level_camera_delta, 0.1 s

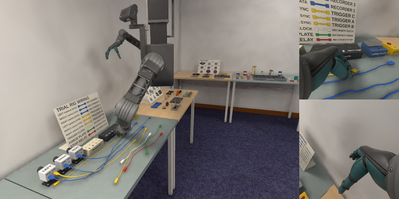R -328 130 1665, 0 100 0, -100 0 3, 96, tips 15 -12 123, 21 106 124, 4 106 125, -13 107 122. L -227 666 1257, 23 76 60, 92 3 -39, 2, tips 18 -30 125, 17 -51 125, 7 -44 68, -10 -40 60. Base. Camera 681, -1 30 95, 100 4 0

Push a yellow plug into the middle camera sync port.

R500500500 L505488508500500501498t500478493i504519491m500500498r500499498 B500500500
